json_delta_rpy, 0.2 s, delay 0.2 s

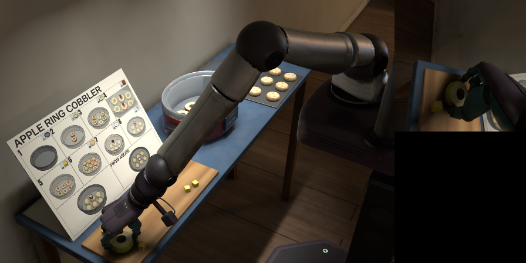R 406 553 28, 18 -9 -98, 45 89 0, 34, tips 15 11 124, 15 77 125, 6 44 65, -10 41 58, -21 40 52. Base. Camera -172 1027 890, 47 -66 -59, -82 -57 -2

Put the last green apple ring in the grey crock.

{"arm": {"position": {"x": 2.1, "y": -10.2, "z": 35.2}, "grip": 0.20, "middle": {"middle_x": 0.0, "middle_y": 1.0, "middle_z": -0.5}, "ring": {"ring_x": 0.1, "ring_y": 1.0, "ring_z": -1.3}}}
